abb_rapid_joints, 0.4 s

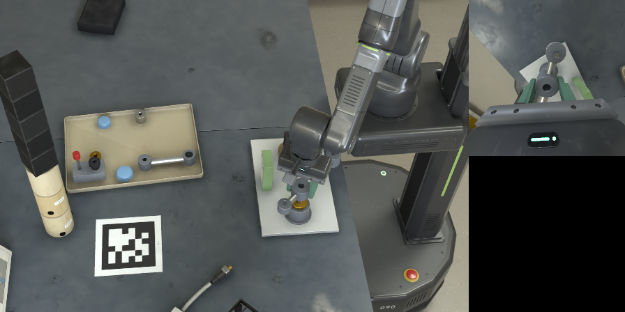R joints -56 34 104 0 42 -6, 338 301 912, 0 0 -100, 88 -47 0, 43. Torso joints 472. Base. Camera 616 1306 2353, -7 -61 -79, -99 10 1
MoveAbsJ [-56.3,34.1,103.9,0.2,42.0,-5.7], vmax, fine, tool0;
g_MoveTo 42.9;
Set_torso [472.0];
Set_base [0.0,0.0,0.0];

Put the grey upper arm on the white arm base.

MoveAbsJ [-55.8,33.8,106.1,0.2,40.2,-6.2], vmax, fine, tool0;
g_MoveTo 32.9;
Set_base [0.1,-0.2,0.0];
